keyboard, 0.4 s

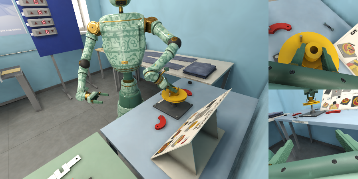R -281 548 835, 98 7 -18, -18 -7 -98, 110. L 246 443 738, 81 58 -2, -3 1 -100, 39. Base. Camera 590, -3 50 87, 100 7 0

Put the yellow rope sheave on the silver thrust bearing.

L> f28 x10
